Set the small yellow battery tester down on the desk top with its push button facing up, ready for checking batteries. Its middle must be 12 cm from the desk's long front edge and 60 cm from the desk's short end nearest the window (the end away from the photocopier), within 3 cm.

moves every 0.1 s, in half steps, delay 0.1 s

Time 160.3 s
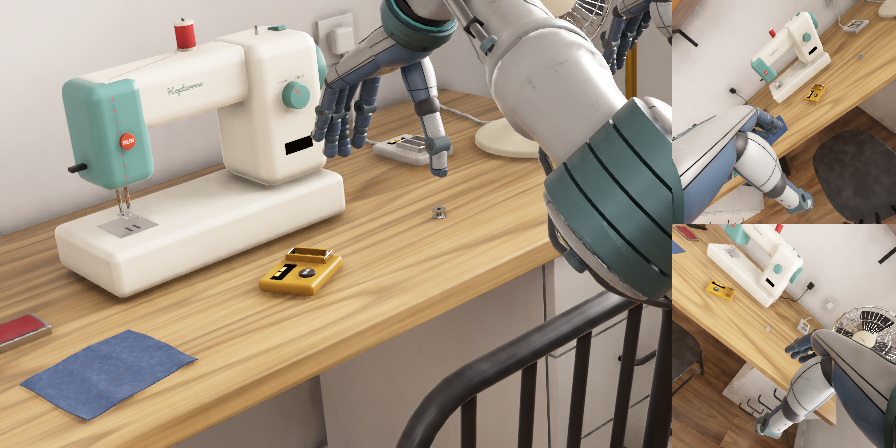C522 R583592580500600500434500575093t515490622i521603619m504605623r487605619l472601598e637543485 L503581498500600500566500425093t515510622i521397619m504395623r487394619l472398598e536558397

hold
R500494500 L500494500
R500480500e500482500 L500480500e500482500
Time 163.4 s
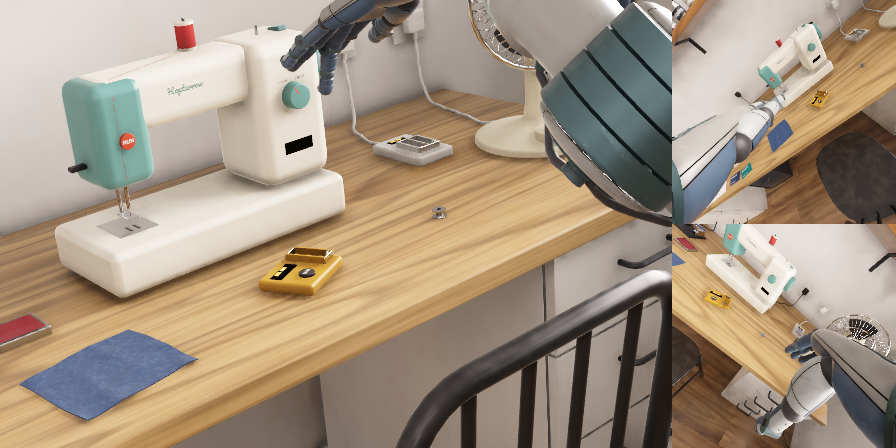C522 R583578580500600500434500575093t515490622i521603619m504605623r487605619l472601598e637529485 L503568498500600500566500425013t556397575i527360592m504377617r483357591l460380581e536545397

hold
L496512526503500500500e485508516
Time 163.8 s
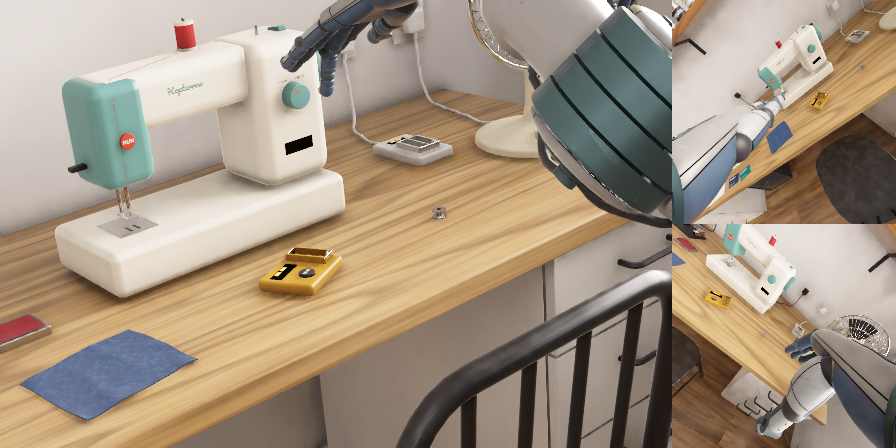C522 R583578580500600500434500575093t515490622i521603619m504605623r487605619l472601598e637529485 L502570501500600501566501425013t556397575i527360592m504378618r483357591l460380581e535546399

L486550596507504501500
L488554603509504502500
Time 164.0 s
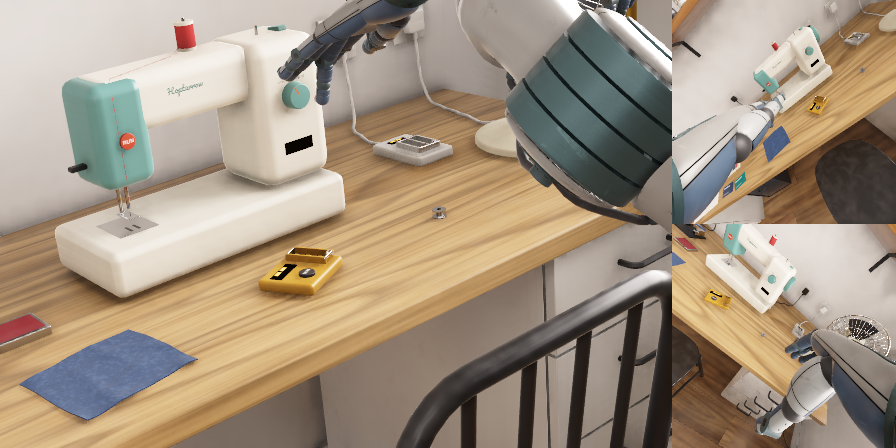C522 R583579580500600500434500575093t515490622i521603619m504605623r487605619l472601598e637529485 L500575511499600503565503424013t556397575i527360592m504378618r483357591l460380581e532547405

L486556601510504504500
L485560600511502502500
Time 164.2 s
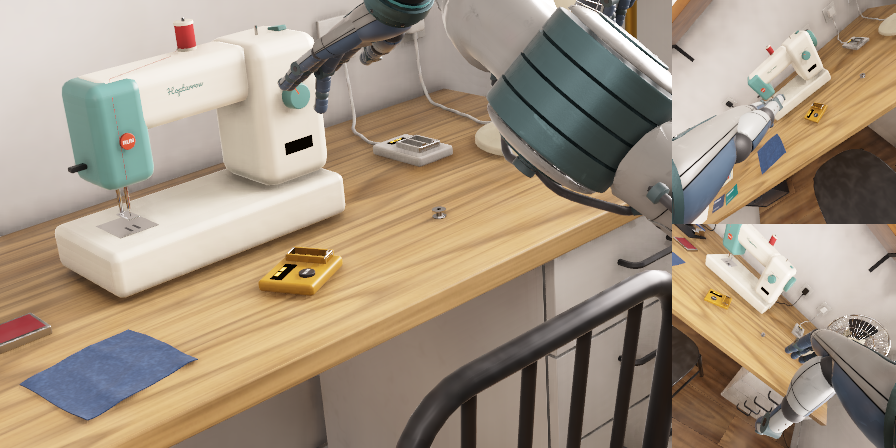C522 R583578580500600500434500575093t515490622i521603619m504605623r487605619l472601598e637529485 L499581522498600506564505423013t556397575i527360592m504378618r483357591l460380581e531548413

L485560600511502502500
L486562598510504504500
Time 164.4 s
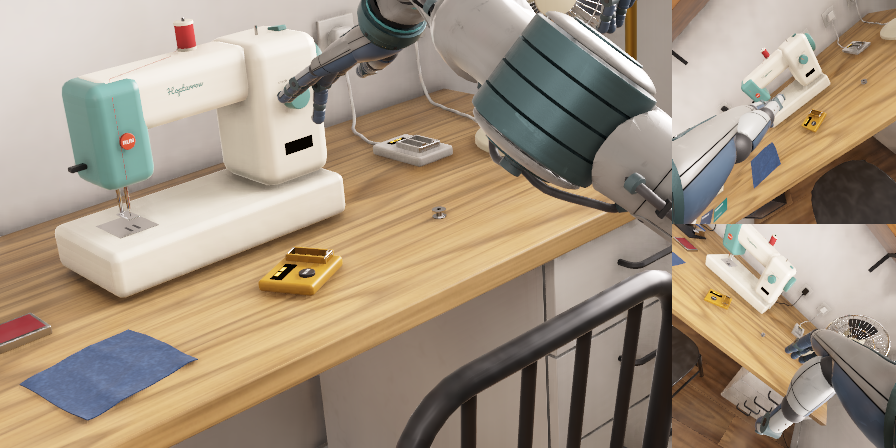C522 R583578580500600500434500575093t515490622i521603619m504605623r487605619l472601598e637529485 L497588533498600509563508423013t556397575i527360592m504378618r483357591l460380581e529550422

L488564600510504504500
L486568596511504502500
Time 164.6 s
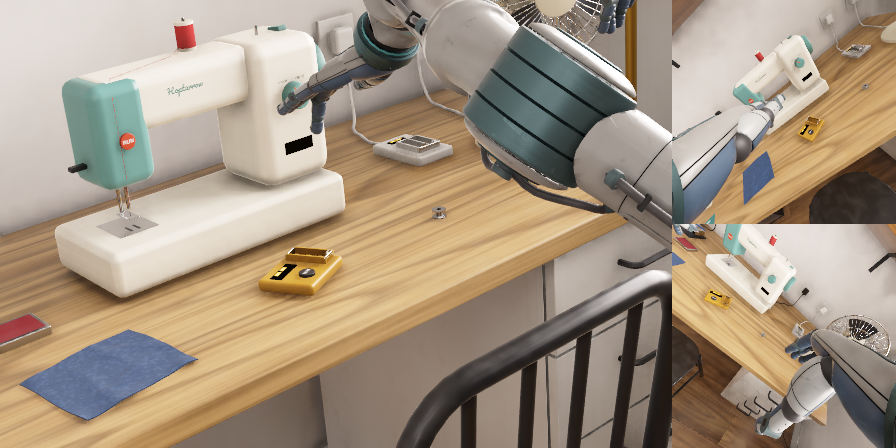C522 R583578580500600500434500575093t515490622i521603619m504605623r487605619l472601598e637529485 L496594544497599512562511422013t556397575i527360592m504378618r483357591l460380581e529554431

L486570593511504502500
L487574588510504504500
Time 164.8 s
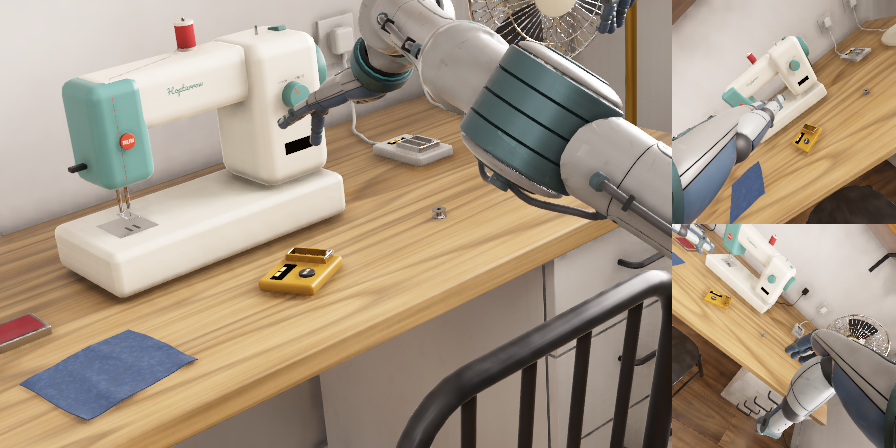C522 R583579580500600500434500575093t515490622i521603619m504605623r487605619l472601598e637529485 L494602554497599515560514421013t556397575i527360592m504378618r483357591l460380581e529559440

L487580586510502504500
L488584578511502502500
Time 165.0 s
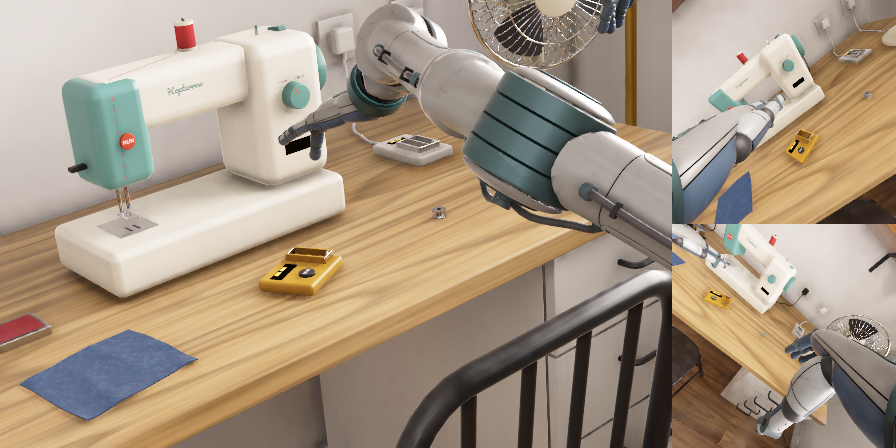C522 R583578580500600500434500575093t515490622i521603619m504605623r487605619l472601598e637529485 L493610564496598518559517421013t556397575i527360592m504378618r483357591l460380581e530566449

L491588570510504504500
L493588556509502502500
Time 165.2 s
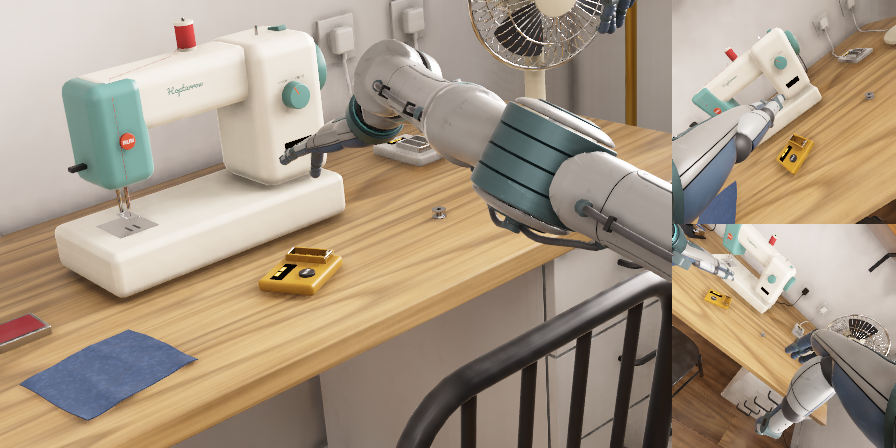C522 R583579580500600500434500575093t515490622i521603619m504605623r487605619l472601598e637529485 L492620572496598522558520421013t556397575i527360592m504378618r483357591l460380581e531574457

L493580540506502503500
L495564523
